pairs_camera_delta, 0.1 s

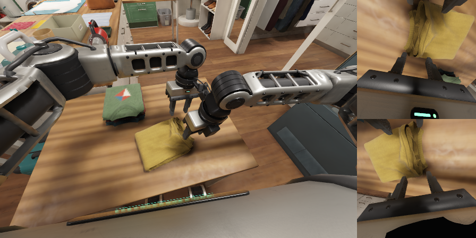R 50 49 411, -25 51 82, 88 -23 41, 50. L 1 -33 470, -17 68 72, -90 20 -40, 50. Base. Head -8 55. Camera 1266, 0 -57 -82

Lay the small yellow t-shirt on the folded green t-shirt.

R: position x=-1 y=+3 z=+0 rotation rx=+0.0 ry=+0.3 rz=+0.4 grip=+5 | L: position x=-1 y=+0 z=+2 rotation rx=+0.0 ry=-0.2 rz=-1.1 grip=+3 | base forward=+0 left=+0 turn_left=+0.0
